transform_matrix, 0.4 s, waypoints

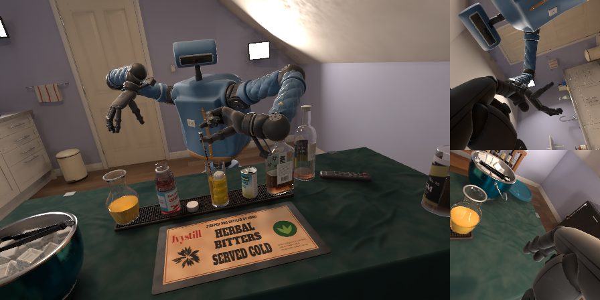R 562 1 1018, 0 0 -100, 100 0 0, 96, tips 17 -13 122, 29 106 123, 6 107 125, -18 107 121. L 551 387 1031, 64 -75 -19, 67 66 -34, 44, tips 17 -5 122, 27 -88 122, 6 -44 74, -13 -40 66. Camera 1030 834 1218, -74 -57 -37, -58 81 -9
right matrix: 0.000 1.000 -0.002 0.562 1.000 0.000 -0.002 0.001 -0.002 -0.002 -1.000 1.018; gripper: 0.096; thumb: 0.017 -0.013 0.122; index: 0.029 0.106 0.123; middle: 0.006 0.107 0.125; ring: -0.018 0.107 0.121
left matrix: -0.379 0.669 0.639 0.551 -0.094 0.659 -0.746 0.387 -0.920 -0.343 -0.187 1.031; gripper: 0.044; thumb: 0.017 -0.005 0.122; index: 0.027 -0.088 0.122; middle: 0.006 -0.044 0.074; ring: -0.013 -0.040 0.066

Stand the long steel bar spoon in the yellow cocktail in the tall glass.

left matrix: -0.380 0.669 0.639 0.550 -0.094 0.659 -0.746 0.390 -0.920 -0.343 -0.188 1.031; gripper: 0.047; thumb: 0.017 -0.002 0.122; middle: 0.006 -0.044 0.075; ring: -0.013 -0.040 0.067
